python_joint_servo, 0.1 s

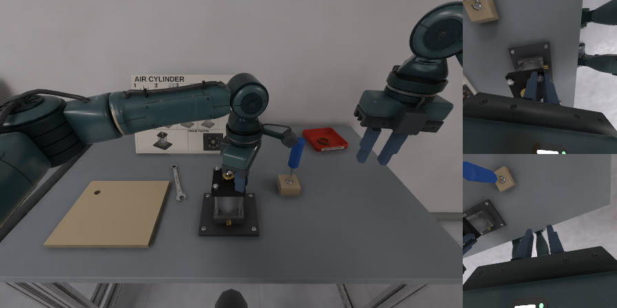R joints 102 59 -80 107 102 -107 -119, 419 -274 257, 0 0 -100, -17 -99 0, 28. L joints 93 10 -87 88 93 -94 146, 440 -24 161, 0 0 -100, -92 38 0, 12. Torso joints 359. Base. Head 0 38. Camera 115 0 500, 79 0 -62, 0 -100 0
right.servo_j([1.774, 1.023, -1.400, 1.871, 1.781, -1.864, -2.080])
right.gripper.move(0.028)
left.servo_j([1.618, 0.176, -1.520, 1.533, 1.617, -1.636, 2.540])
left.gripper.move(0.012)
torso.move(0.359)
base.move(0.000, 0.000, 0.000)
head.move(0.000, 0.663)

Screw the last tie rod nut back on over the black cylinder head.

right.servo_j([1.780, 1.020, -1.398, 1.865, 1.786, -1.871, -2.081])
left.servo_j([1.627, 0.176, -1.521, 1.531, 1.625, -1.637, 2.430])
left.gripper.move(0.000)
torso.move(0.356)
head.move(0.002, 0.661)
